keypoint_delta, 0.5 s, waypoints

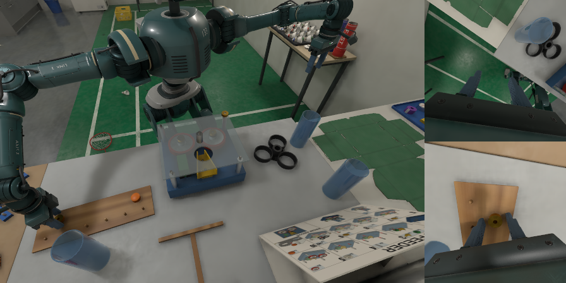R -519 667 225, 0 100 0, -59 0 80, 46. L 433 401 763, 0 100 0, -81 0 -58, 60. Base. Camera 693, 1 76 65, 100 -1 0

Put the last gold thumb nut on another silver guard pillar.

R501500500496501505502500497 L500500500502500499501500500 B500500500
